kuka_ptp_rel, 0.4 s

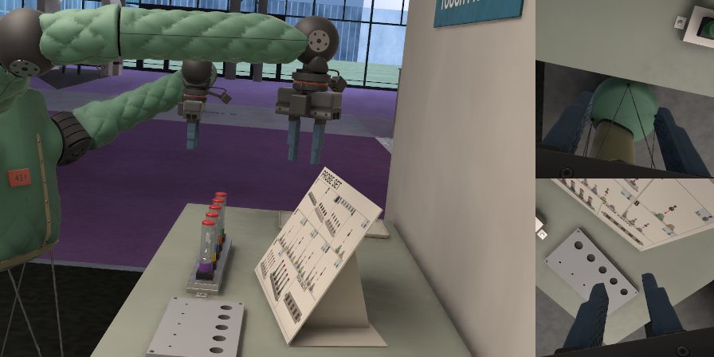R joints 127 25 -125 62 -53 92 126, 951 -245 1182, 0 0 -100, 99 -16 0, 34. L joints 138 66 -108 135 121 -95 85, 478 279 1092, 0 0 -100, 30 -95 0, 60. Torso joints 513. Base. Camera 1300 -1466 1375, -32 93 -19, 94 34 8

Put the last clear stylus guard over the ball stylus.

END
